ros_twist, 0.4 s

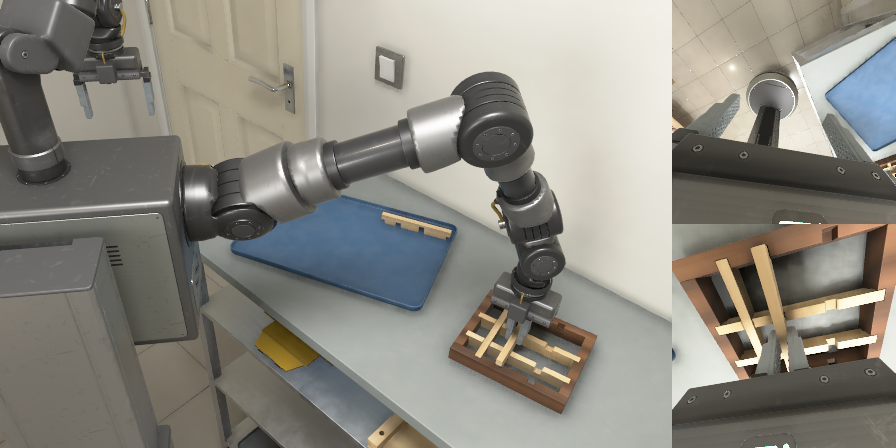R 32 -746 45, 0 0 -100, -67 -74 0, 11. L 457 -22 340, 0 0 -100, 0 -100 0, 110. Base. Camera -700 -297 938, 77 -11 -62, -13 -99 1

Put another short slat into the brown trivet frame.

right_twist: {linear: {x: 0.001, y: 0.000, z: -0.006}, angular: {x: 0.00, y: -0.02, z: 0.00}}
right_gripper: {position: 0.000}
left_twist: {linear: {x: 0.000, y: 0.000, z: 0.000}, angular: {x: 0.00, y: 0.00, z: 0.00}}
left_gripper: {position: 0.110}
cmd_vel: {linear: {x: 0.000, y: 0.000}, angular: {z: 0.000}}
